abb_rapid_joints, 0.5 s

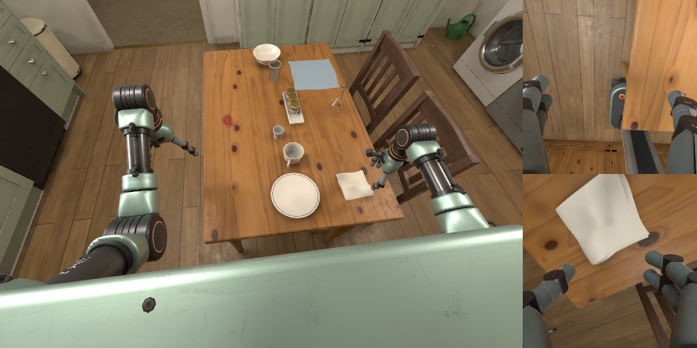R joints 3 37 86 37 -88 21, 436 -467 849, 2 -1 -100, 91 -40 2, 77, tips 0 -48 145, 12 46 146, -12 46 147. L joints 27 0 87 0 -113 90, 545 237 950, 0 0 -100, 0 -100 0, 126, tips 0 75 145, 12 -74 147, -12 -74 147. Torso joints 813. Camera 118 -8 1555, 47 -6 -88, -12 -99 0
T_ROB_R: MoveAbsJ [3.1,37.3,86.0,36.7,-88.4,21.3], vmax, fine, tool0;
T_ROB_R: g_MoveTo 77.1;
T_ROB_R: Set_thumb [0.0,-47.8,145.1];
T_ROB_R: Set_index [11.5,46.4,146.4];
T_ROB_R: Set_middle [-11.5,46.4,146.6];
T_ROB_L: MoveAbsJ [26.6,0.0,86.5,-0.1,-113.2,90.0], vmax, fine, tool0;
T_ROB_L: g_MoveTo 126.1;
T_ROB_L: Set_thumb [0.0,75.2,145.4];
T_ROB_L: Set_index [11.5,-74.1,146.5];
T_ROB_L: Set_middle [-11.5,-74.1,146.5];
Set_torso [812.5];

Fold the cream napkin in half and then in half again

T_ROB_R: MoveAbsJ [0.0,48.7,88.3,48.2,-87.7,22.6], vmax, fine, tool0;
T_ROB_R: g_MoveTo 89.7;
T_ROB_R: Set_thumb [0.0,-53.6,145.1];
T_ROB_R: Set_index [11.5,53.1,146.4];
T_ROB_R: Set_middle [-11.5,53.2,146.5];
T_ROB_L: MoveAbsJ [26.7,0.1,86.4,0.0,-113.1,90.0], vmax, fine, tool0;
